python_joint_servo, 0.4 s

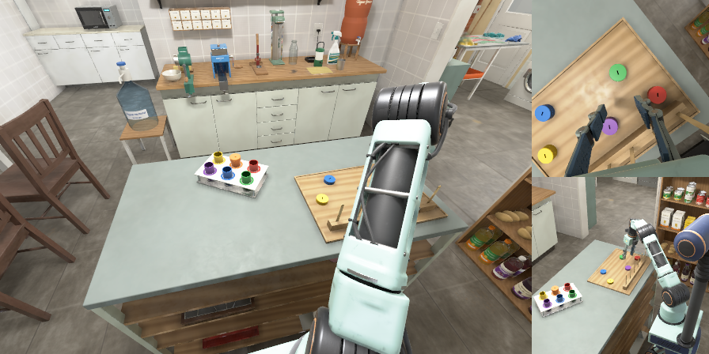R joints 34 51 -25 68 28 58 -38, 495 -477 86, 15 -7 -99, -41 -91 0, 62. Torso joints 380. Base. Camera 2 116 643, 72 -17 -67, -23 -97 0
arm.servo_j([0.585, 0.892, -0.444, 1.181, 0.490, 1.009, -0.664])
arm.gripper.move(0.062)
torso.move(0.380)
base.move(0.000, 0.000, 0.000)

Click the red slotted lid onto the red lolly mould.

arm.servo_j([0.751, 1.021, -0.425, 0.957, 0.496, 1.097, -0.723])
